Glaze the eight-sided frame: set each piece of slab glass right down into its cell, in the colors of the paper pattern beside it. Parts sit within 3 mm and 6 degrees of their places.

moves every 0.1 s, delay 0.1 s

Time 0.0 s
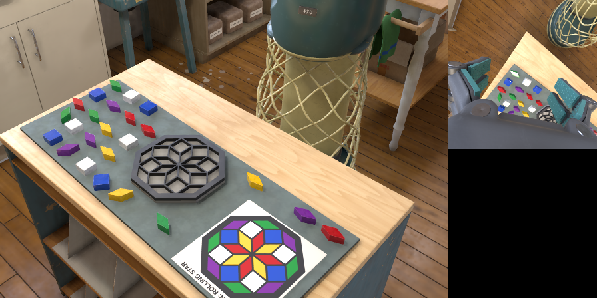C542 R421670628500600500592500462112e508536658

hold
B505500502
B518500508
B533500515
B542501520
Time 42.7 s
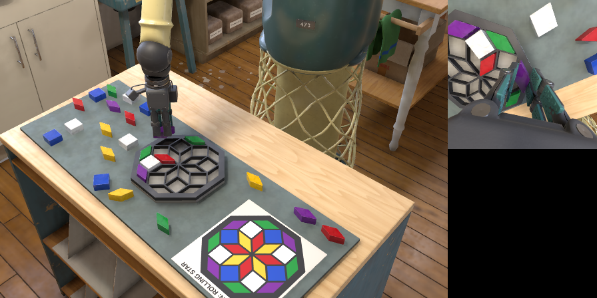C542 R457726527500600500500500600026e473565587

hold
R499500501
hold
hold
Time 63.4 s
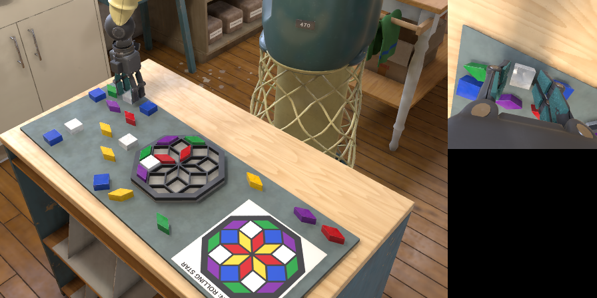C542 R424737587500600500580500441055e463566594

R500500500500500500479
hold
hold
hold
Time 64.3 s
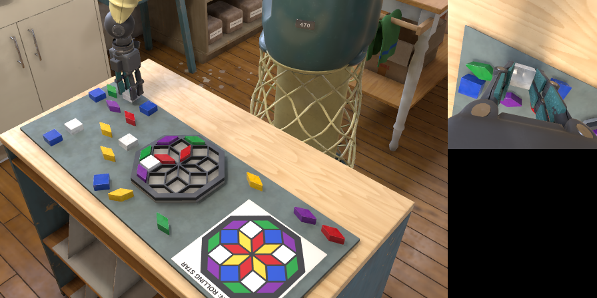C542 R424735587500600500580500440040e465564594

R517479476500502500500e540491485
R522486470500502500500e540496480
R525493463500502500500
R528498459500503500500
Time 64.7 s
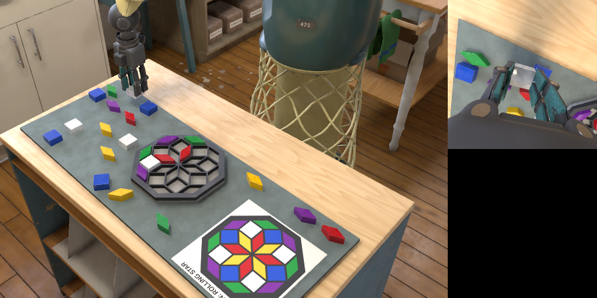C542 R430725577500600500579500438040e482560588

R530500457
R531500457499502500500
R531499457499503500500e539509480
R530499457499503499500e540511480
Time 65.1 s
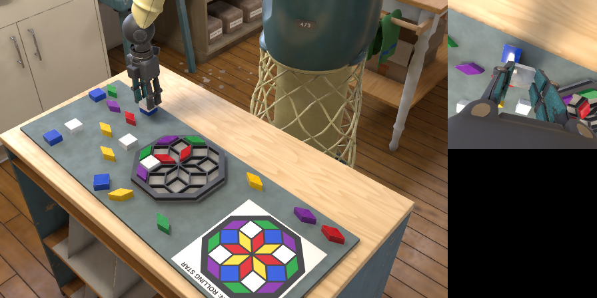C542 R442725561500600501577501436040e499563578

R530499456499502499500e538511482
R531500456500502500500e529509488
R530501457500503500500e513504496
R528501458499503500500e508503497
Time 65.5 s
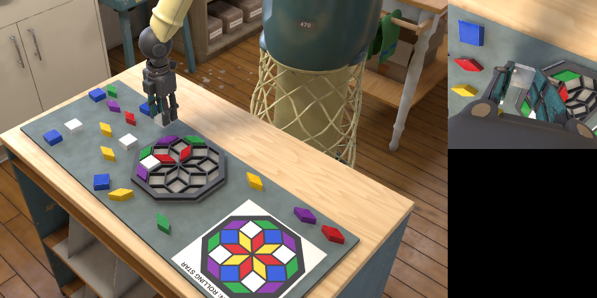C542 R455725541500600501574501433040e517568569

R523502466e504503496
R517502476499501499500e499502497
R509501487e496500500
Re496499501
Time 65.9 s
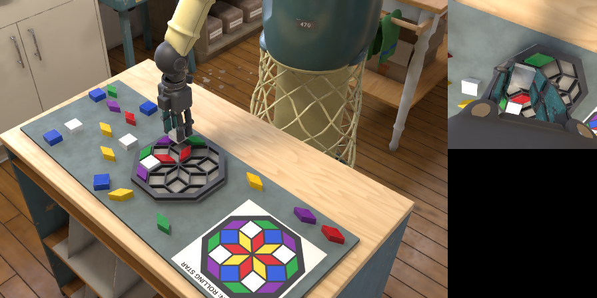C542 R468726524500600501571501430040e520569567

hold
hold
R500505500
R499510500
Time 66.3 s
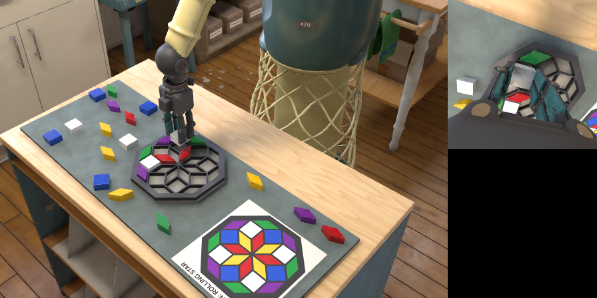C542 R468726523500600500571500430040e519569567

R499511500
R500509500
R501507500
R501505500
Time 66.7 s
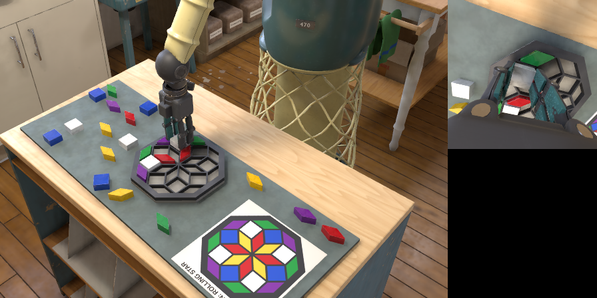C542 R468731523501600500571500430040e516572565

hold
hold
hold
R500500500500501500515
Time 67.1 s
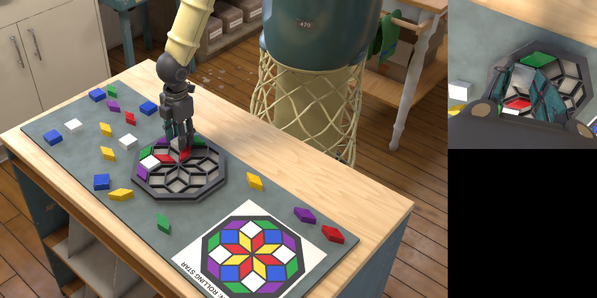C542 R468732523500600500571500430040e516572564

R500500500500501500508
hold
hold
R499499501
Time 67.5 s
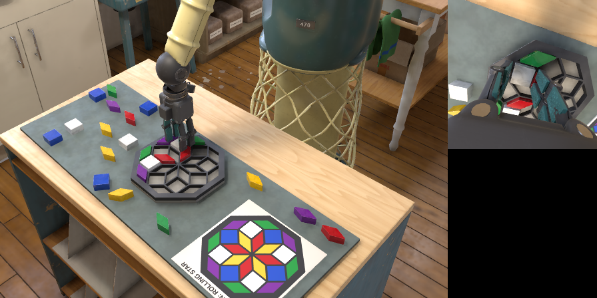C542 R468732523500600500571500429048e516572564

R494493506
R488487512500500500507
R480488519
R474493524
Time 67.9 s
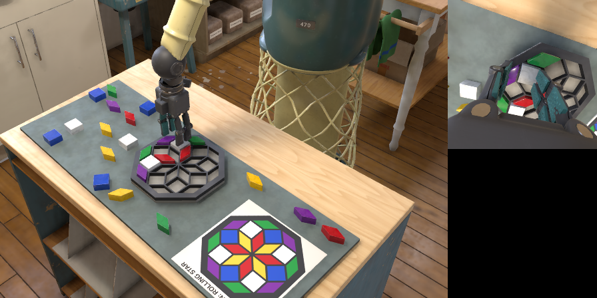C542 R464728527500600500571500429054e514570567

R468498529
R464499533500501500500
R463499535e469495513
R463499536e470497513
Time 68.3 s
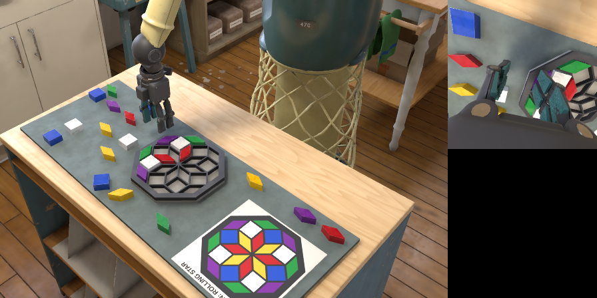C542 R449727540501600499570499429055e500566573

R463500534501501501500e468497515
R462500534e467498516
R462500535e468498516
R463500536e469499517
